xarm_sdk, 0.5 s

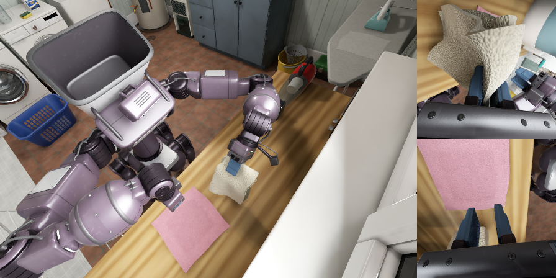R 604 -167 176, -1 -1 -100, -100 3 1, 26. L 699 36 191, 0 -69 -72, 2 -72 69, 14. Camera 879 -204 820, -43 37 -82, 76 64 -11
right.set_servo_cartesian([603.7, -167.5, 176.1, 179.4, -0.4, -91.4])
right.set_gripper_position(236)
left.set_servo_cartesian([698.9, 36.0, 190.8, 136.3, 0.7, 0.6])
left.set_gripper_position(127)

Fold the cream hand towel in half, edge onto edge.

right.set_servo_cartesian([603.8, -167.3, 175.9, 179.4, -0.4, -91.5])
left.set_servo_cartesian([698.6, 94.6, 158.1, 121.2, 0.7, 0.5])
left.set_gripper_position(109)
